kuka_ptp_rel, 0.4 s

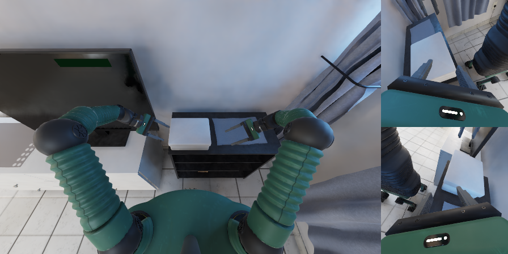R joints 25 44 -5 90 45 81 3, 489 -235 950, -2 75 -66, 82 39 42, 72. L joints 32 41 18 94 37 68 17, 508 151 969, -2 -75 -66, -82 39 -43, 71. Torso joints 614. Base. Head 0 54. Camera 106 -1 1591, 58 0 -81, 0 -100 0

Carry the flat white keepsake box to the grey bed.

R: PTP_REL {A1 0.21, A2 8.17, A3 2.56, A4 -6.53, A5 6.79, A6 5.44, A7 11.68}
L: PTP_REL {A1 3.72, A2 11.74, A3 -1.75, A4 -10.42, A5 3.30, A6 10.09, A7 6.53}
